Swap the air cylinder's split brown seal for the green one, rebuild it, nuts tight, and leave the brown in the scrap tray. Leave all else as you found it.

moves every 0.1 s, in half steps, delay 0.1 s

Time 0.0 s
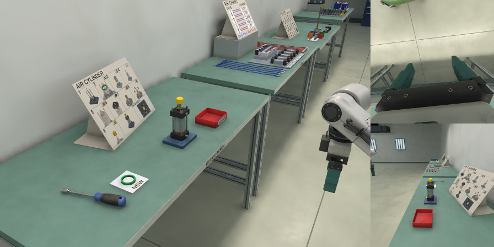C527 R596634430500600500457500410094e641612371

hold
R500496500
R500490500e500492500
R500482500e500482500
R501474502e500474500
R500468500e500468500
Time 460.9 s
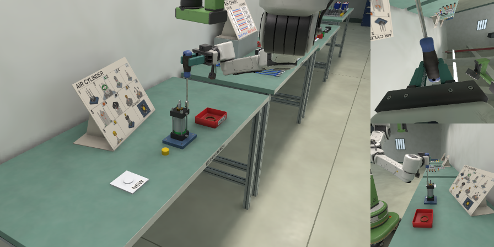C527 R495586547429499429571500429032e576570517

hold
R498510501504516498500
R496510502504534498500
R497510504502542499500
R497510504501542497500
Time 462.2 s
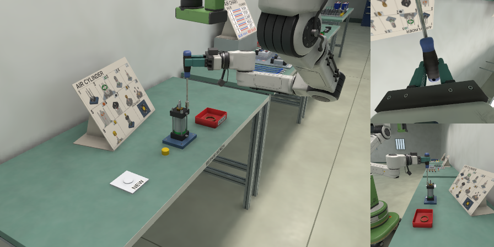C527 R494586549400500494506501400032e606587490

R500508500501502497500
hold
hold
R498504501
R498500501
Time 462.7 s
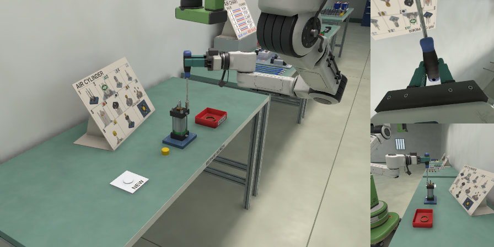C527 R494586549400500496504501400032e607588488

R500494500
R502488499
R502484499
R499486498
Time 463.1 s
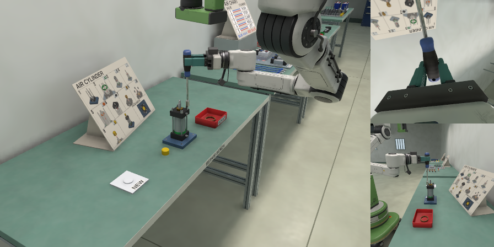C527 R494585549400501496504501400032e607587489

R500486496501494502500
R502488490504488503500
R506494486508478502500
R508498477513470502500
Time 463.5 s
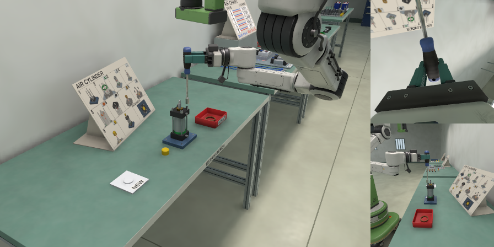C527 R494582548400500492508502400032e607585490

R510500476513466502500
R514502475513466502500
R517504477512464505500
R518504479513464507500
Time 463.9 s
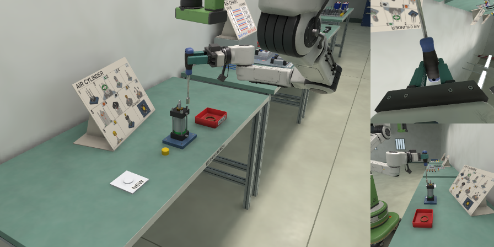C527 R497582543406500466533512406032e603581497

R519506481513464507500
R520506482511466508500
R517510489507474505500
R512510493505484502500
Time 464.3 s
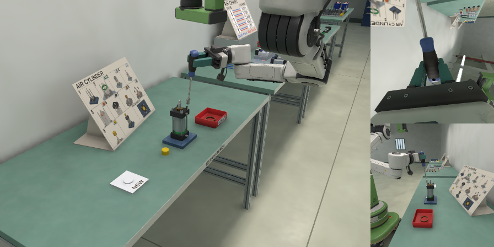C527 R501584539417499444554521419032e597578504

R505506497503494501500
R501502497
hold
hold
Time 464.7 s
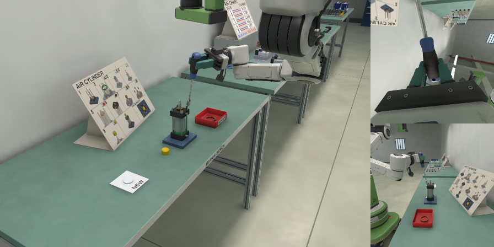C527 R502585539419500441558523422032e596578504

hold
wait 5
R500504500
R500510500501500497500
R500510500
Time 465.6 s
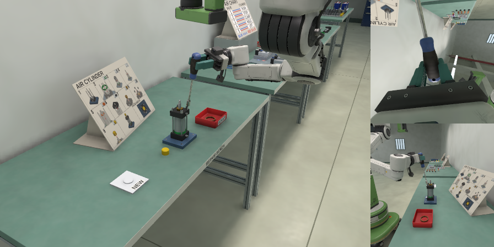C527 R502586539419500441558523421032e596578504

R500506500
R499502503
R496500505
R494502506
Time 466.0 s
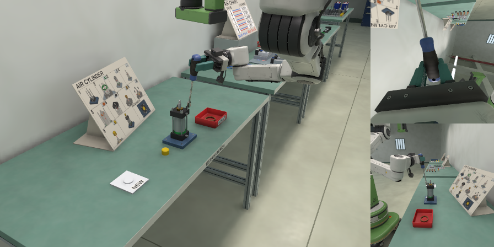C527 R502587539419501441558522421032e596578504

R493502508
R489502513498504496500
R484500517494506494500
R480502522491510491500
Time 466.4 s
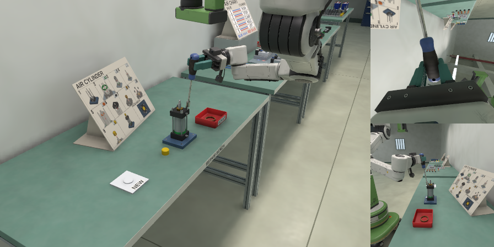C527 R500586541419501441558519420032e594577506

R478502523488512490500
R478504523488516490500
R482504521491518491500
R487506518493522495500
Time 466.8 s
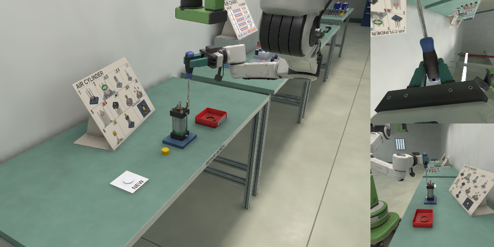C527 R496586546414502450550506414032e594576507

R490508515494524497500
R492510511495524496500
R495510507496522497500
R497510504499516498500
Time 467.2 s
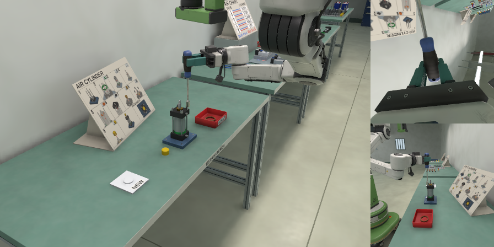C527 R494586548407502462538501407032e597578503

hold
R498510501499502498500
hold
hold
R498510496501484497500
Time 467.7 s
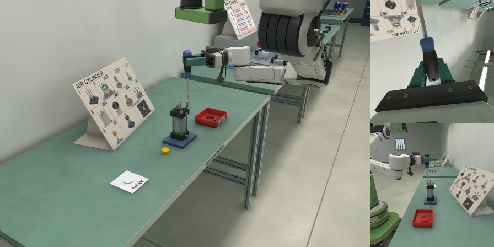C527 R494586549406501467533500406032e599580501

R499510494501466497500
R499510494501458497500
R501510493501458497500
R502510495501458497500
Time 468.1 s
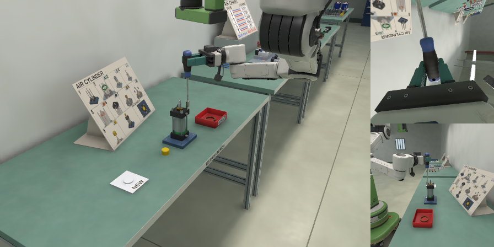C527 R494586548413501450550500413032e592576508

R500510496501462497500
R500510496501474497500
hold
R499510498502498499500
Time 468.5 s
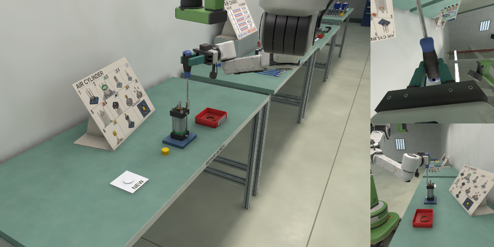C527 R495586547428501430570500428032e577570516

hold
hold
R497510499502516499500
R498510501502532499500
R499510503502542499500
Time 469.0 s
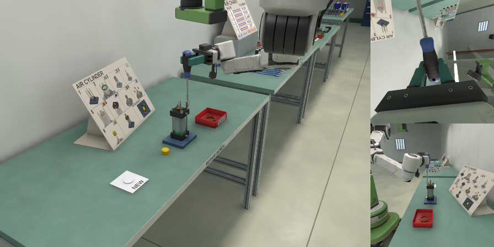C527 R494586547427502432568500427032e579571516

R497510504501542497500
R497510504501542497500
R499510503501542497500
R499510503501544497500
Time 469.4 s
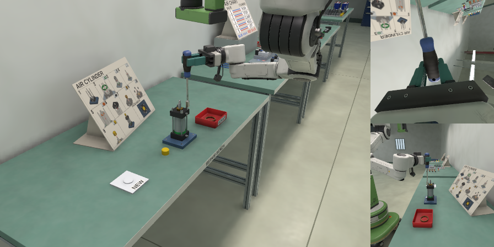C527 R494586548410501456544501410032e594577505

R500510504499544498500
R498510505499542498500
R500510504498538496500
R499510503500526496500
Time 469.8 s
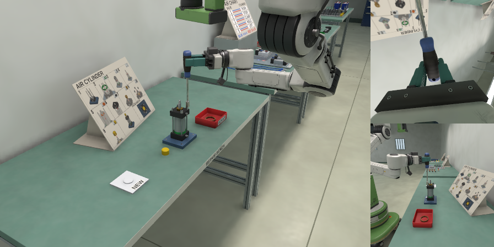C527 R494586549401501485515501401032e604585493

hold
hold
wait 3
R500506500
R500500500
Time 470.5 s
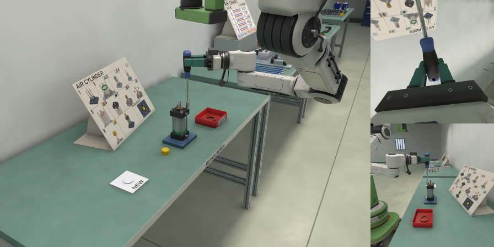C527 R494586549400501496504500400032e607588488

R500494500
R502488499
R502484499500500500500
R502486499
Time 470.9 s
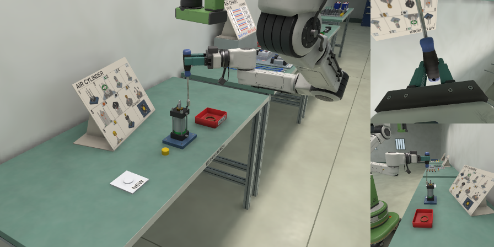C527 R494584549400503496504500400032e608586489

R502488495503494501500
R502488490505488502500
R503492485508478502500
R508498480511470503500
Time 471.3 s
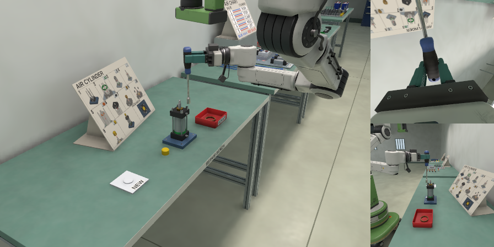C527 R494582548400502490510503401032e608585490

R512502476513466502500
R514502475512464505500
R516502475512464505500
R518506479513464507500
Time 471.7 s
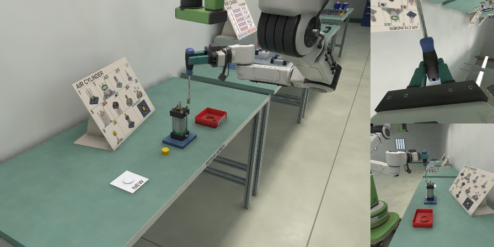C527 R497582543406501466533512406032e604582496

R522506482513464507500
R520508482510466506500
R516508487507476505500
R510510493505486504500
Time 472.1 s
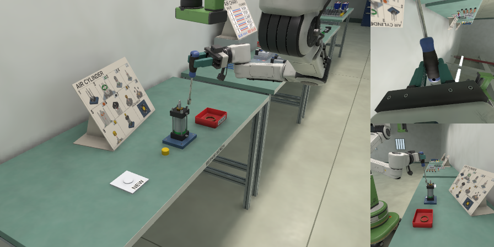C527 R501584539417501445554521418032e598578502

R505506497503494501500
hold
R500500500
hold
